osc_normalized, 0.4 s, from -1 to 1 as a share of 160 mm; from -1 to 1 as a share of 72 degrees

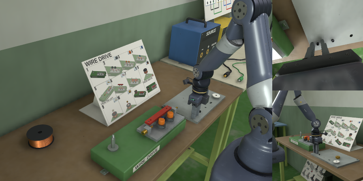R 390 -143 26, 0 0 -100, 7 -100 0, 24. Base. Camera -40 824 719, 55 -67 -49, -76 -65 4

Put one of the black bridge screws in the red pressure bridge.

[0.001, -0.001, -0.005, 0.000, 0.000, 0.000, 1.00, 0.000, 0.000, 0.000]
